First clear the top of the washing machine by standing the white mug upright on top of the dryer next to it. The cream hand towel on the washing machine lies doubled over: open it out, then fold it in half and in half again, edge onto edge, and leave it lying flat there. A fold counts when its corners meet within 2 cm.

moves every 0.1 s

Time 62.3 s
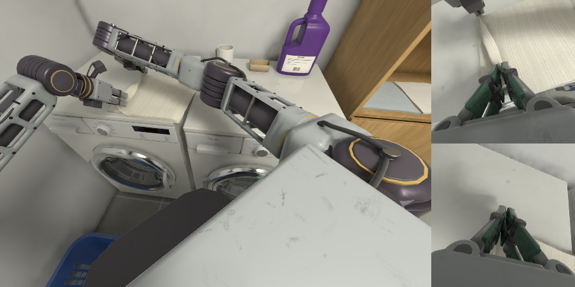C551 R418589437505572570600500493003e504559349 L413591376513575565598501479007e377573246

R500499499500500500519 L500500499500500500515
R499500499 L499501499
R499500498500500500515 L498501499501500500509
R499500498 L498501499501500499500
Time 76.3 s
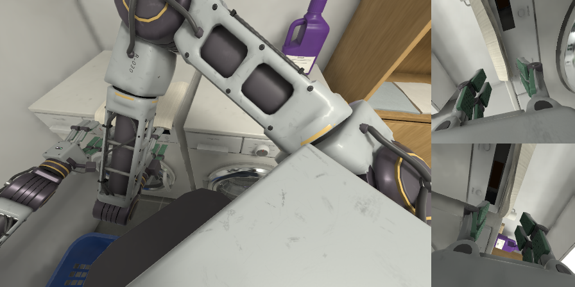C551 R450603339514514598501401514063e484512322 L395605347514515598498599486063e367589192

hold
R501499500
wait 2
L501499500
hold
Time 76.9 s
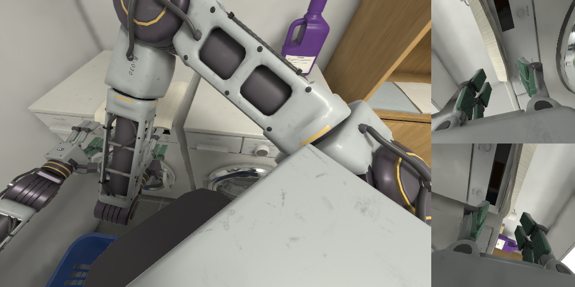C551 R450603339514514598502401514063e484513322 L395605347514514598497599486063e368591192

L501499501
hold
hold
R503499507 L503499507
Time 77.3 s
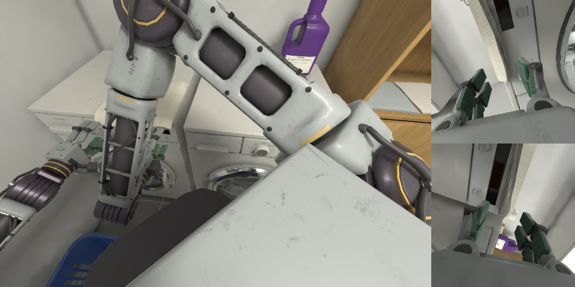C551 R450603339514514598502401514063e484513322 L395605348514514598497599486063e368591193

R504498515501500500500 L504499514501500499500
R504498522 L506499520
R504498524501500500500 L505499522501499500500
R504498522 L504498521
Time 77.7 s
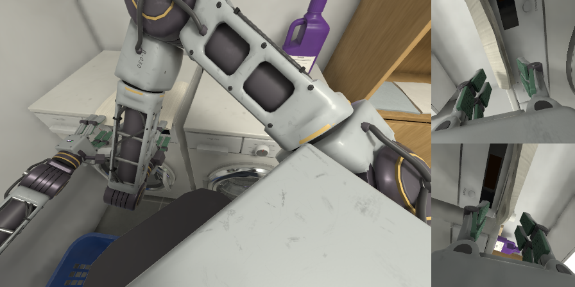C551 R452603349514512598501401512063e486511324 L397606357514512598498599488063e369594200

R504498519500499500496 L504497518500500500496
R504498517 L504497516
R503498514500500501484 L504498514500500500483
R503497509 L502496509
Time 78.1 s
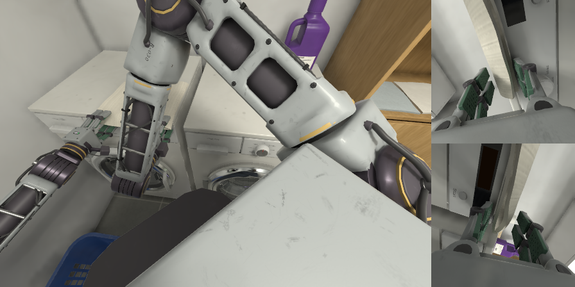C551 R453603356514512598502401512045e489510327 L398605364514512598498599488046e370594208

R502495504500500500482 L502495504499500500482
R501494500499500500500 L501494501
R501493499499500500483 L501493499499500500490
R501493500499500500500 L501493499499500500490
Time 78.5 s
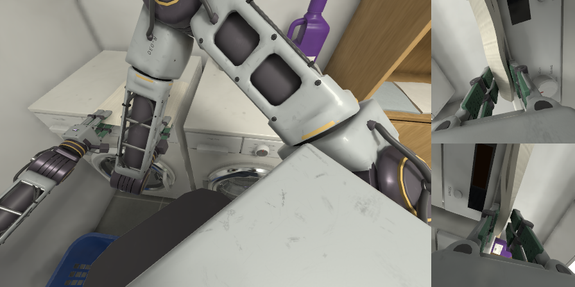C551 R453601356514513598502401513020e491508327 L398603364514514598499599486030e369592209

R501494501498500501485 L501493500499500501490
R502494501498500501500e504494500 L502494501498500501490
R502494501498500500488 L502494501497500500490
R501494500497500500500 L501493500497500500490
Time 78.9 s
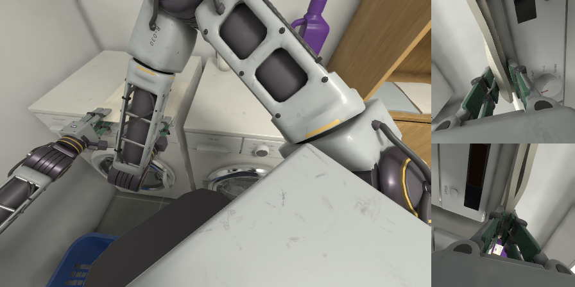C551 R453599357514517598502401517006e493506327 L398601365514517598498599483028e367588210

R501494500 L501494500497500501500
R501495500498500501500 L501494500
R501496500498500501500 L501495500499500500500
R502496500498500500500 L501496500499500500500
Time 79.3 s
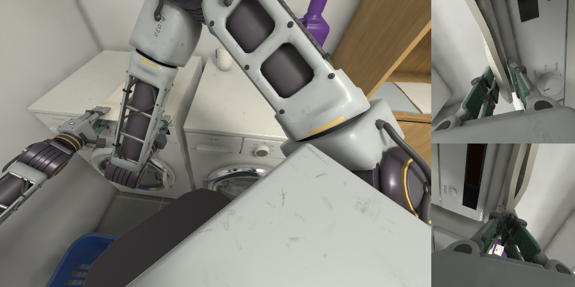C551 R453597357513520597503402520005e496504328 L398599365514520597498598480028e366584211

L501497500
R501498500
hold
hold
hold
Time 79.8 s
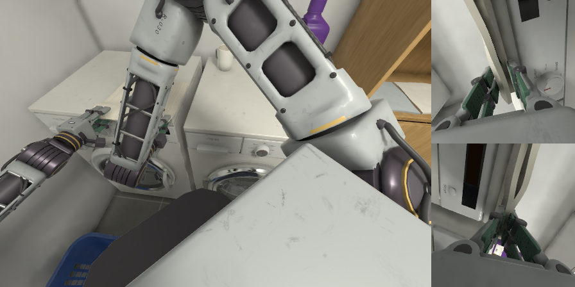C551 R453597357514520597503402520005e496503328 L398599365514520597498598480028e365583211

hold
hold
L502497499
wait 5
L501498499495500501500
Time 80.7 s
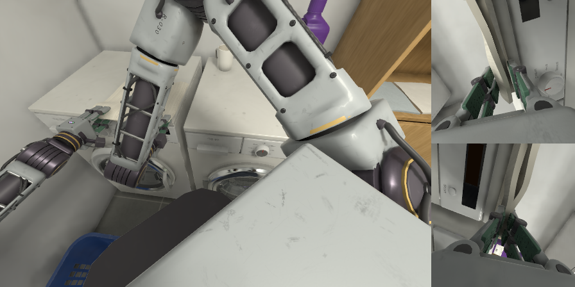C551 R453597357514520597503402520005e496503328 L398599364514520597498598480028e365583211

L501497499490500502500
L500496498487500502500e490463511
L500497497485500503500e493467511
L500497496483500503500
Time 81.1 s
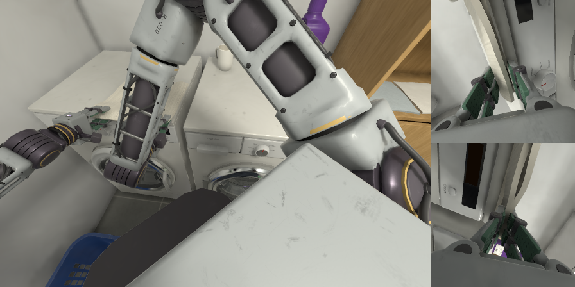C551 R453597357513520597502402520005e496503328 L398598364513538592495593463028e361569215

L501497496482500503500
L501497497483500502490
L502497499484500502481
L501498499490500502500
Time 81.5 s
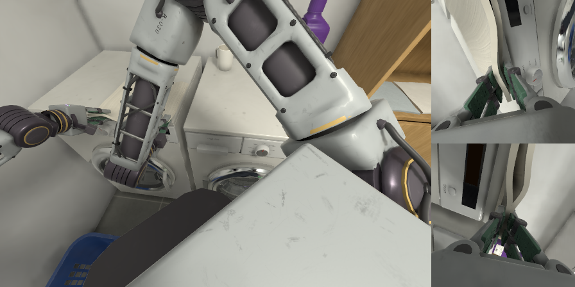C551 R453597357514520597503402520005e496503328 L397598363511560579492580441008e361557221

hold
L501499499499500500500
hold
L501499500
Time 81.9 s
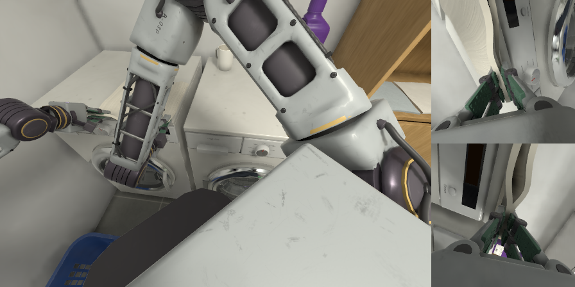C551 R453597357513520597503402520005e496503328 L397598363511562577491578438006e361555222

L501499500
L501499499504500500500
L501500498509500499500
L501502498513500498500
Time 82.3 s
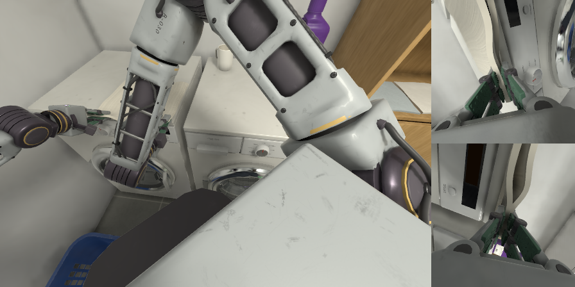C551 R453597357513520597503402520005e496503328 L397598362511555582492583445006e361558220

L501503498516500498500
L501503498517500498500
L502503498517500498500
L501503498516500498500e506535486
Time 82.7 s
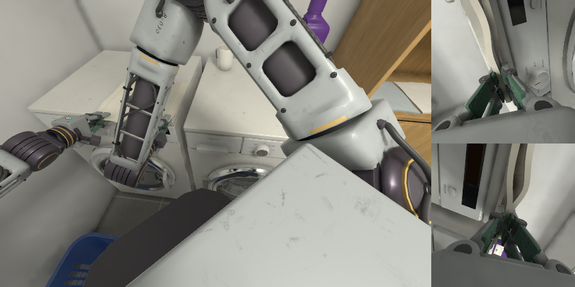C551 R453597357513520597503402520005e496503328 L397600362512534593495594466006e361570213

L501503498516501498500
L502502498515501498500e512539489
L501503499514500498500
L501502499513499498500
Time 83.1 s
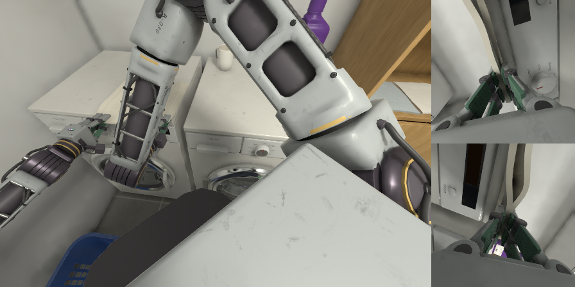C551 R453597357513520597503402520005e496503328 L398602361514515598498599485006e365585208

L501502499512499498510e522543493
L501501499511500499503
L501500499510500499506
L500498499507499499500
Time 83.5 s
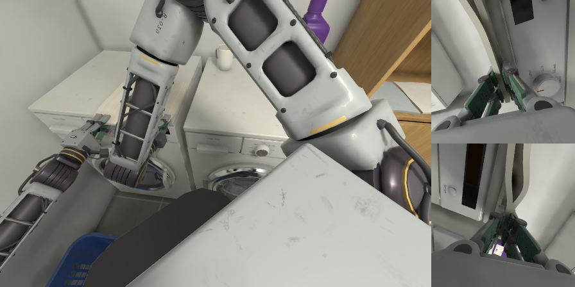C551 R453597357513520597502402520005e496503328 L398603361514500599500600500009e374601205

L500496500504499500513
L501495501
L501496501502500500500
L501496503
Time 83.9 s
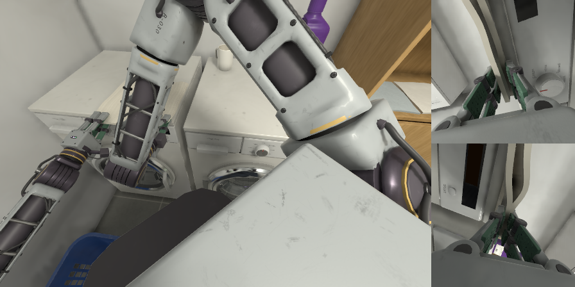C551 R453597357514520597503402520005e496503328 L397601361514497599500600503023e377604204

L502498505502500499500
L502498506
L502499505501500500500
L502498503
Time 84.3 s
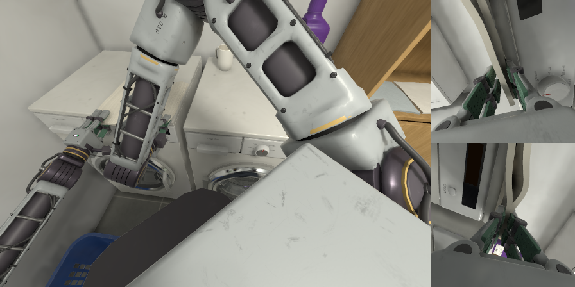C551 R453597357514520597503402520005e496503328 L398601364514495599501600505022e378606207

hold
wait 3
R501499500500500500510
R501499499501500500505
R501499499501500500516
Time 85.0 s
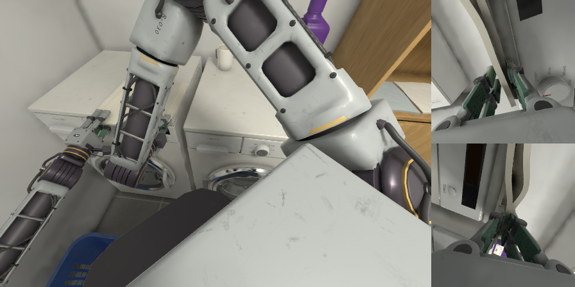C551 R453597357514520597502402520005e496503328 L398601364514495599501600505022e379606207

R501499498502500500500
R501499497503500500522
R500500495503500500500
R500500492502500500514
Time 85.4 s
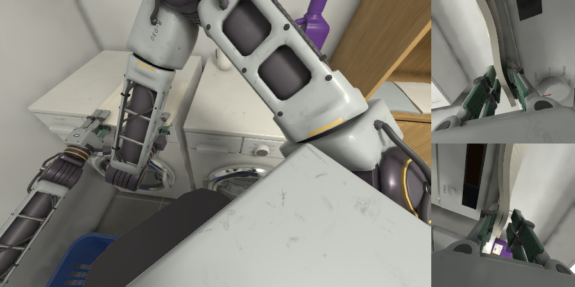C551 R453597356514516598502401516028e494505327 L398601364514495599501600505022e379606207

R499498485
R499497478499500500507
R499493475497500501500
R498488475494500501509
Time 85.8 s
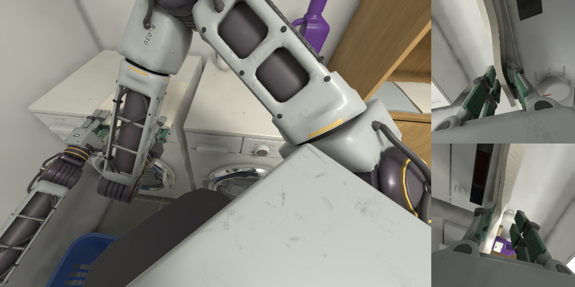C551 R452596347513517598503402517041e492505325 L398601364514495599501600505022e379606207

R498480480489501501500
R499473487485501502503
R499471494485501505500e537478512
R498473498486501508500e537482512
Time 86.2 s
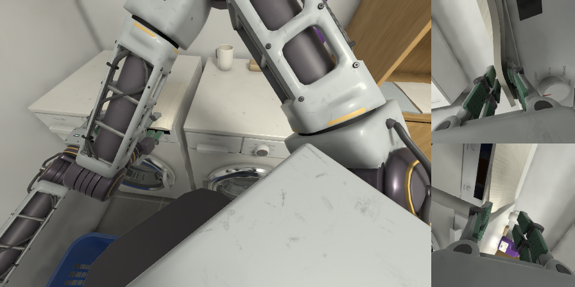C551 R450586341513536592506407536052e504496329 L398601364514495599501600505022e379606207

R495479504489502511500
R493485510492503514503
R491490514493504516500
R491492515494504517500
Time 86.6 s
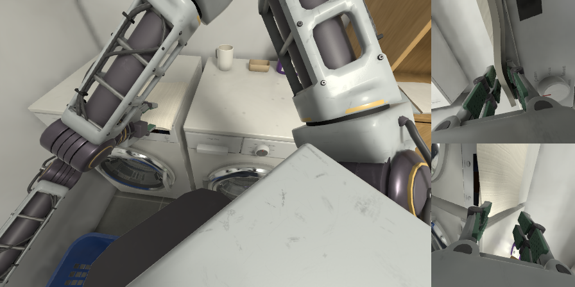C551 R447579345507551586526416548055e516494334 L398601364514495599501600505022e379606207

R491493514495505518500
R491493514495505518504
R492493514495504517500e518504510
R491492515495504518500e518504509
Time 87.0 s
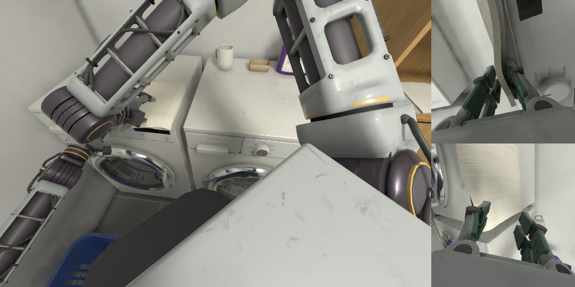C551 R443577351499559581550430551059e525496339 L398601364514495599501600505022e379606207

R491492514495504518500
R491493514495504517503
R491492514495504517500
R491492514495504518500
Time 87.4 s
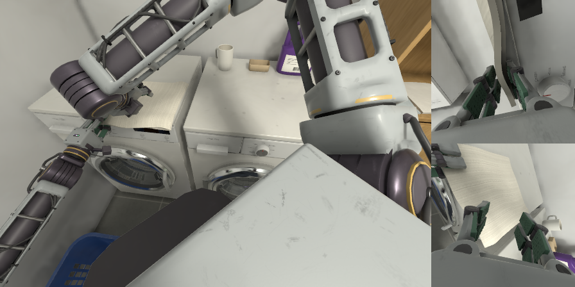C551 R438574358488563577570451552062e533499344 L398601364514495599501600505022e379606207

R491492514495504518500
R491492515495504518503e514508508
R491492515495504517500
R490492514495504517500
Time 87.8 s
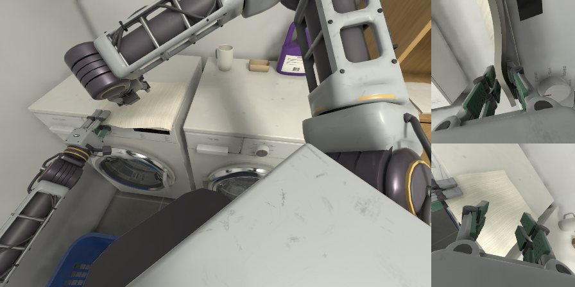C551 R434571365476564573583475550065e540502347 L398601364514495599501600505022e379607207

R489494516495505517500
R488495519496505515500
R485500525497507511500e493510505
R482505533497509507503e481510503
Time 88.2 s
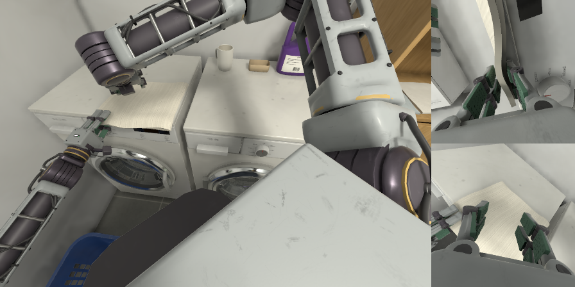C551 R428570374468562571591497542065e541507350 L398602364514495599501600505022e379607207

R479510539498510503500e471512502
R476512543499511500503e463515501
R476512543499511499500e459517499
R477512542499511500500e458518497
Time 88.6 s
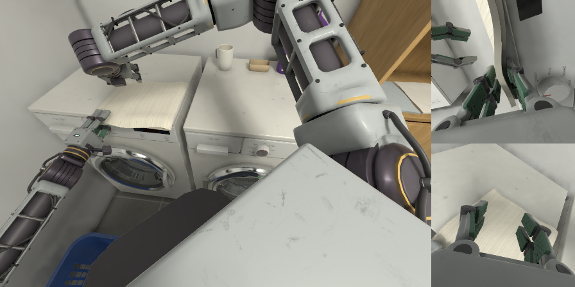C551 R418576393480565574596500527069e527513351 L398601364514495599501600505022e379606207

R479511538499510500500
R481509535500509500500
R483509531500509500500
R484507527500508500500
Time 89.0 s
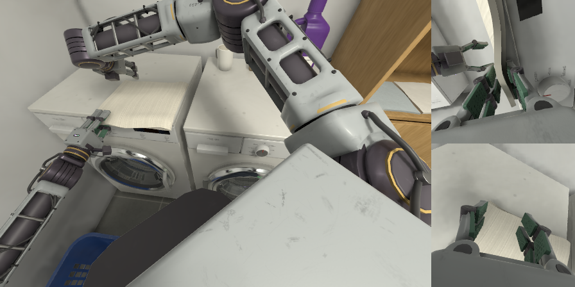C551 R409581409492566575599500511069e511522348 L398601364514495599501600505022e379607207

R486506525500506500500e465521489
R487506523500506500500e466522486
R489504519500505500500e468523486
R492503514500503500500
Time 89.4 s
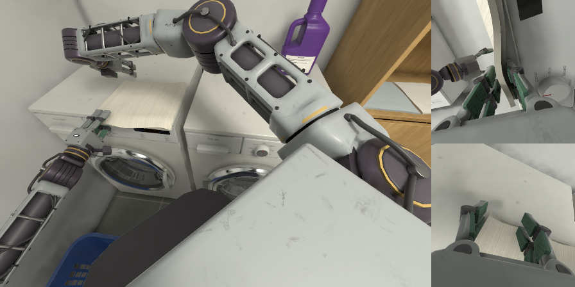C551 R403585420499567574600500501069e498530343 L398602364514495599501600505022e379607207

R497500507
R500499500
R501498498501500500500
hold
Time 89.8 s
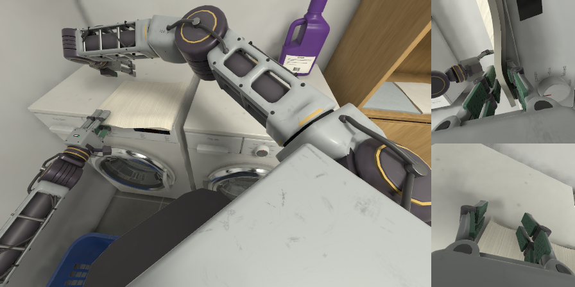C551 R402585422500567574600499500069e495533342 L398601364514495599501600505022e379607207

R501499499500500500500
hold
R502501499
R502504498
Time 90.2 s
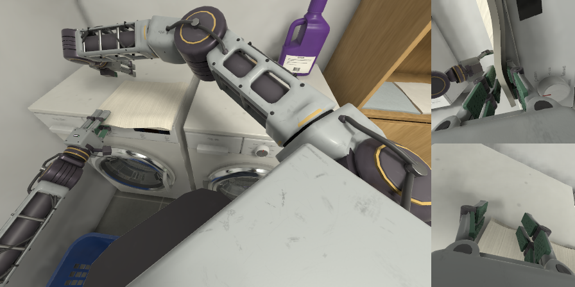C551 R402586422500567574600499500069e495533342 L398602364514495599501600505022e379607207

R502508497
R502511497
R502512497
R502511497
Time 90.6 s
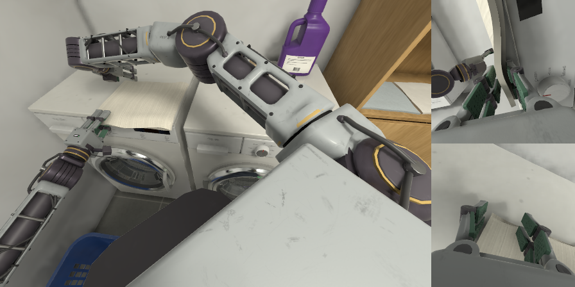C551 R402591421501567574600499500069e495535343 L398602364514495599501600505022e379607207

R501508497
R501505498
hold
hold
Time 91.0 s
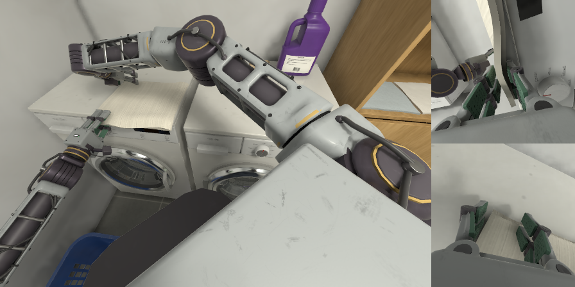C551 R402594420500567574600499500069e495536343 L398602364514495599501600505022e379607207

hold
hold
hold
R502499499
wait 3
R501500499
hold
R502499499
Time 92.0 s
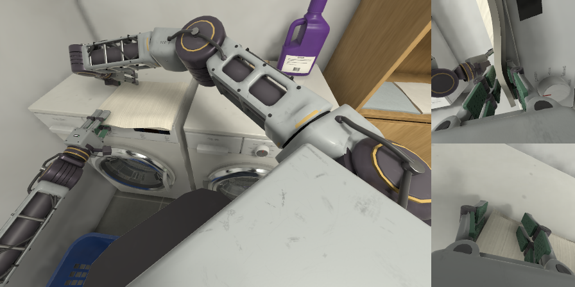C551 R402594420501567574600499500069e495537343 L398602364514495599501600505022e379607207

hold
hold
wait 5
R501500500
hold
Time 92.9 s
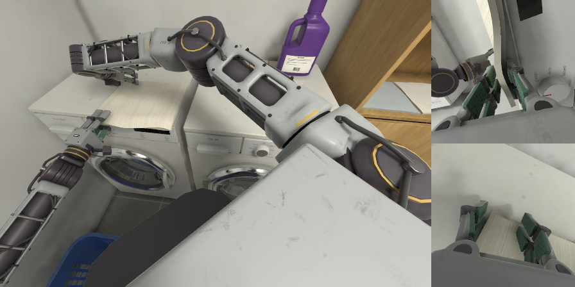C551 R402595420501567574600499500069e495537343 L398602364514495599501600505022e379607207

R502499499
hold
hold
R501499499500500500491
R502498499
